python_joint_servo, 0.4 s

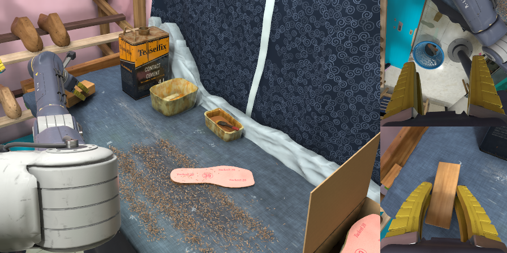R joints 59 -14 -2 39 130 75 31, 912 -101 51, 64 -23 -73, -51 -84 -19, 53. L joints 103 24 -81 101 149 -126 97, 542 64 327, 0 0 -100, -46 -89 0, 110. Camera -284 -319 732, 80 -16 -58, -15 -99 5
right.servo_j([1.032, -0.253, -0.036, 0.686, 2.264, 1.301, 0.541])
right.gripper.move(0.053)
left.servo_j([1.792, 0.417, -1.419, 1.757, 2.598, -2.204, 1.686])
left.gripper.move(0.110)

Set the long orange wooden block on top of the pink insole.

right.servo_j([0.999, -0.236, -0.069, 0.821, 2.268, 1.416, 0.454])
right.gripper.move(0.039)
left.servo_j([1.793, 0.417, -1.419, 1.758, 2.598, -2.204, 1.687])
